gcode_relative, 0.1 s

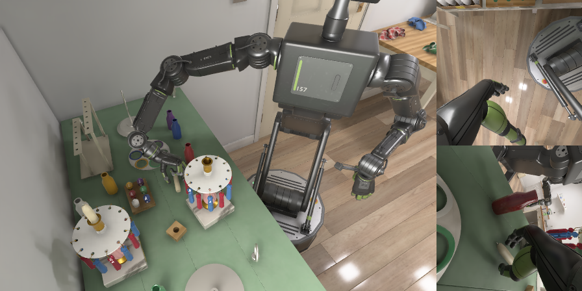R 388 -430 778, 38 30 -88, -59 81 2, 42, tips 16 18 124, 24 75 125, 6 76 125, -10 40 66, -21 39 59. L 84 267 698, -78 7 -62, -62 -20 76, 96, tips 15 12 123, 21 -106 124, 4 -106 125, -13 -107 122, -28 -104 102. Base. Camera 906 -45 1630, -64 -25 -73, -35 94 -1

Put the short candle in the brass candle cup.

T1 G91 G1 X0.0 Y0.0 Z0.0 A0.0 B0.0 C0.0 S33.1
T1 M100 (thumb) -0.5 2.4 0.0
T1 M100 (index) -0.2 -2.7 -0.1
T1 M100 (middle) 0.0 -2.5 0.0
